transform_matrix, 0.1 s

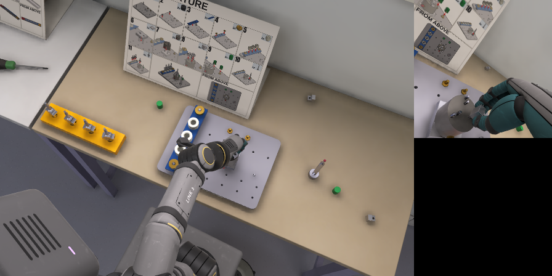R 376 38 99, 7 -6 -100, 90 -43 8, 11, tips 10 33 104, 19 57 106, 5 55 107. Base. Camera 9 -63 1126, 34 16 -93, 44 -90 1
matrix: 0.429 0.901 0.066 0.376 0.903 -0.426 -0.056 0.038 -0.022 0.084 -0.996 0.099; gripper: 0.011; thumb: 0.010 0.033 0.104; index: 0.019 0.057 0.106; middle: 0.005 0.055 0.107
base: 0.000 0.000 0.000

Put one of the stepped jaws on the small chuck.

matrix: 0.424 0.903 0.064 0.375 0.905 -0.422 -0.051 0.037 -0.019 0.079 -0.997 0.097; gripper: 0.000; thumb: 0.010 0.042 0.101; index: 0.019 0.054 0.106; middle: 0.005 0.047 0.104
